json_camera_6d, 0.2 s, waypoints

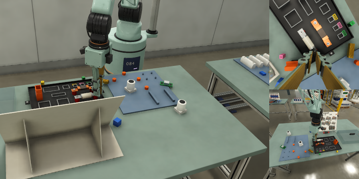R -178 5 1322, -10 82 56, 31 -51 80, 13. Base. Camera 1617, 10 -82 -56
{"arm": {"position": [-0.178, 0.005, 1.322], "rotation": [-0.945, -0.252, 0.207, 0.311, -0.509, 0.802], "gripper": 0.013}, "base": [0.000, 0.000, 0.000]}

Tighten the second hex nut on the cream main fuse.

{"arm": {"position": [-0.177, 0.002, 1.327], "rotation": [-0.994, -0.048, -0.103, -0.058, -0.566, 0.822], "gripper": 0.013}, "base": [0.000, 0.000, 0.000]}
